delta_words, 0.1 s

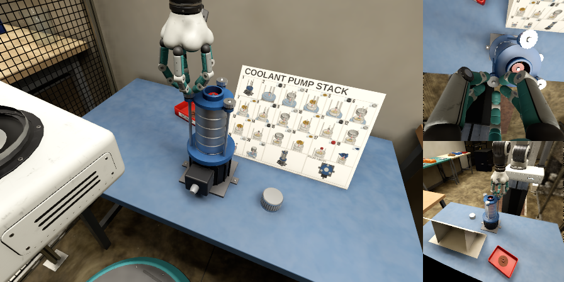R -43 258 470, 0 100 0, 32 0 -95, 30, tips 0 -24 146, 22 0 144, 12 18 146, -8 21 146, -22 -11 146. Base. Camera 584, 2 68 73, 100 -3 0

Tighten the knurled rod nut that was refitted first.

R right 3 up 13 near 1 ccw 14 open 6t500499500i502494502m503503501r494502501l497502501 B500500500
